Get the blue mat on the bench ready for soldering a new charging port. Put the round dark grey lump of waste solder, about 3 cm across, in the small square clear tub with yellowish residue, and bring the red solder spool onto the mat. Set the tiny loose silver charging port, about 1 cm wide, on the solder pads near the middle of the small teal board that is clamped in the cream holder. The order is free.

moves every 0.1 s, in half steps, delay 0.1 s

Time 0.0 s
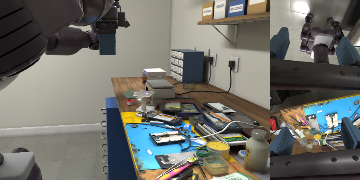C512 R480510406500600499485501599094e454498331 L465512518499600500515500401094e442504592

hold
R503506502499500502500e500496500
R509518504499498504500e500490500
R518538510498498510500e503486502
R528560512497496515500e512490511
R536574518496496519500e522496518
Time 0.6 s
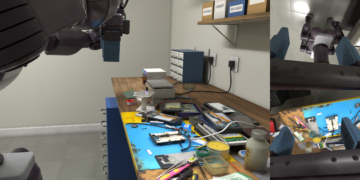C512 R484518408493600497483501598094e455496332 L465512518499600500515500401094e442504592

R542586520496494524500e534518528
R546592522496494524500e541528536
R544594521496494524500e542536541
R543592522496494524500e543532544
R543590522495494525500e544532550
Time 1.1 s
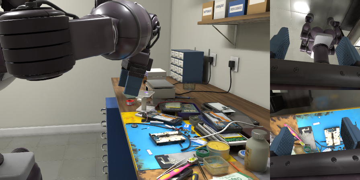C512 R495541413471595492477501597094e465502342 L465512518499600500515500401094e442504592

R542592520496494524500e541538553
R541596518496494524500e538534553
R535592517496496519500e532534552
R530586516496498512500
R522570510498500506500
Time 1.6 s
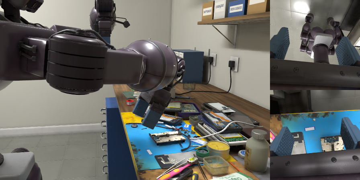C512 R505568418452587487473500596094e475512356 L465512518500600500515500401094e442504592

R513548506
R508524503500500500500
hold
hold
R498502499500502500460
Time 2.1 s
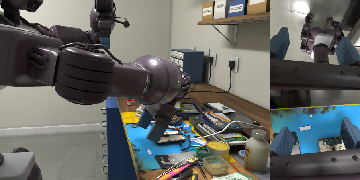C512 R507572419452587487473500596094e476516358 L465512518499600500515500401094e442504592

R496502499500512500460
R490502498500522500460
R485502494500540500500
R478504492500554500460
R476506493500560500460
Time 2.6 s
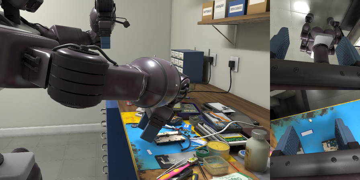C512 R503573418450587503506500600051e472517352 L465512518499600500515500401094e442504592

R476506493502562501470e465490452
R480510494502560501500e466488454
R485514494500554500500
R489524495500534500500
R495526497
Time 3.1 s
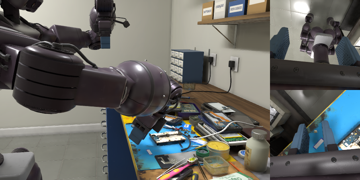C512 R499577416456587523547500588028e464515342 L465512518499600500515500401094e442504592

R497518498
R498506499500500500500
R500500500
hold
R500502500500500500497
R500508500
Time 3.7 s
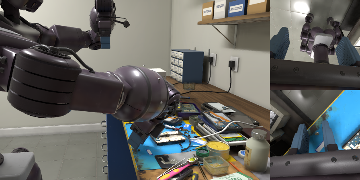C512 R498579416456587524548500588028e463516342 L465512518499600500515500401094e442504592

R500512500
R500516500
R500514500500500500497
R500508500
R500502500500500500497
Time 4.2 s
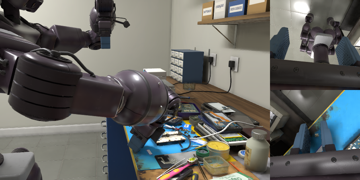C512 R498582416456587524548500588023e464518342 L465512518499600500515500401094e442504592

hold
R500502500500500500497
hold
R501502503500500500497
hold
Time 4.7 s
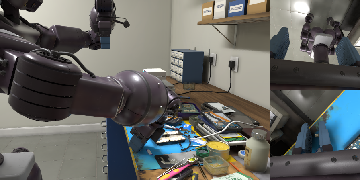C512 R498582416456587523548501588014e464518343 L465512518499600500515500401094e442504592

R499502502500500500497
hold
R500502500502500501497
hold
R500502500500500500497
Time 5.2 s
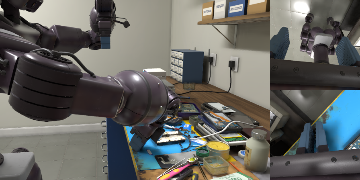C512 R498582416456586524548500588008e464518342 L465512518499600500515500401094e442504592

hold
hold
hold
hold
R500490500
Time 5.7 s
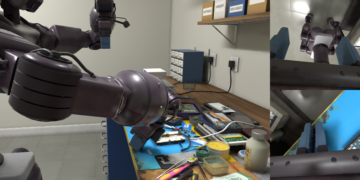C512 R498582416456587524548501588007e464518342 L465512518499600500515500401094e442504592

R501476503500498500500
R509462508501486498500
R516462516500474500500
R526476523500458500500
R531490526500446500500
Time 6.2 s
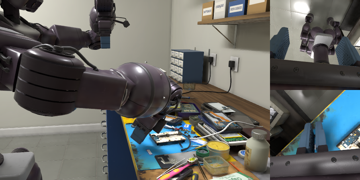C512 R500575418453587518536500593007e468517347 L465512518500600500515500401094e442504592

R533498530500442500500
R534500531500442500500e546504571
R534502528500444500500
R532502524498448499500
R520510516498466499500
